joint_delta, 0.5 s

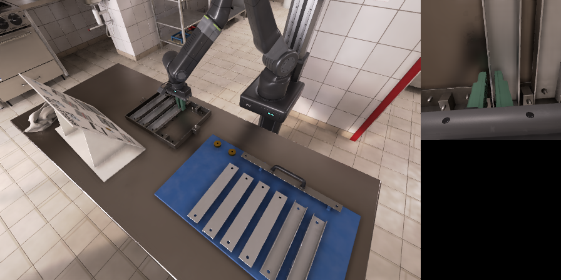R joints 31 42 92 0 46 -31, 432 -303 901, 0 0 -100, -1 -100 0, 10. Torso joints 480. Base. Camera 923 223 1510, -51 -37 -78, -57 82 -2

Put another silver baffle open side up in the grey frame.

R474433497500570526503 B500500500
